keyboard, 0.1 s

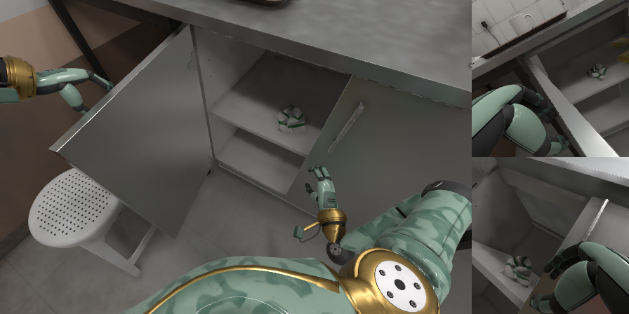R 216 516 259, -10 64 76, 17 -74 64, 35, tips 13 16 104, 18 63 105, 3 63 105. L -262 291 304, 36 93 -3, -37 11 -92, 29, tips 13 -19 104, 17 -59 105, 4 -61 105. Camera 1122, 0 84 54, 100 0 0

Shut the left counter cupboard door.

L> d12 w2
